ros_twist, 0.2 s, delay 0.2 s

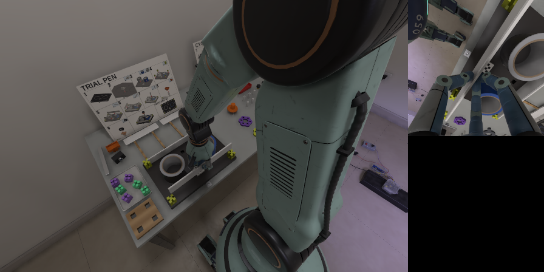R 270 -21 128, -7 -1 -100, 100 0 -7, 1, tips 0 -13 146, 5 4 146, -6 4 146. Base. Camera 30 163 711, 47 -38 -80, -63 -78 0

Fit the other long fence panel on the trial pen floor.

twist: {linear: {x: -0.005, y: 0.003, z: -0.046}, angular: {x: -0.01, y: -0.01, z: 0.00}}
gripper: {position: 0.006}
thumb: {thumb_x: 0.000, thumb_y: 0.000, thumb_z: 0.000}
index: {index_x: 0.000, index_y: 0.000, index_z: 0.000}
middle: {middle_x: 0.000, middle_y: 0.000, middle_z: 0.000}
cmd_vel: {linear: {x: 0.000, y: 0.000}, angular: {z: 0.00}}
